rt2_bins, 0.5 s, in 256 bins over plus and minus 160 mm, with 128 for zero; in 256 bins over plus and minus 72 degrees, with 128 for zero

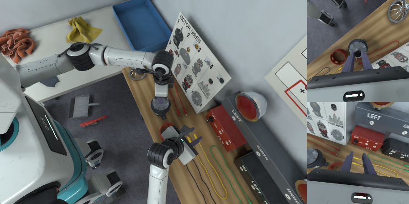R 553 -274 155, 71 -1 -71, -1 -100 0, 36. L 546 -52 147, -1 0 -100, 65 76 0, 25. Camera 315 -327 865, 24 35 -90, 80 -60 -2

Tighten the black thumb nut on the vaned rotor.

0 128 128 128 128 128 128 184 128 128 128 128 128 140 175
